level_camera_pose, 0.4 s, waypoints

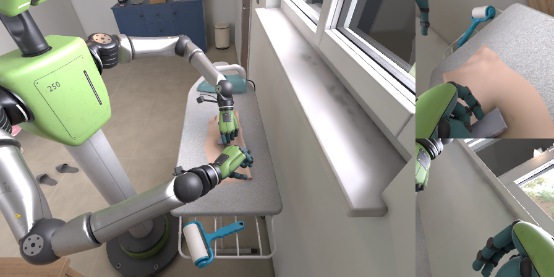R 76 530 429, 67 70 22, 39 -59 70, 24, tips 11 9 125, 23 49 124, 6 49 123, -10 43 56, -22 42 51. L 19 662 662, 1 100 -5, -4 5 100, 15, tips 18 -26 106, 18 -67 108, 7 -45 63, -10 -43 56, -22 -42 51. Camera 1547, -6 69 72, 100 8 0
R519632357567570522539441570024t500500500i500500500m500500500r500500500l500500500 L505666415501600495496505600015t500500500i500500500m500500500r500500500l500500500

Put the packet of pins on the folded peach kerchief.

R519632357567570522539441570025i499501500r500500499 L505666415501600495496505600000t500496498i501504499
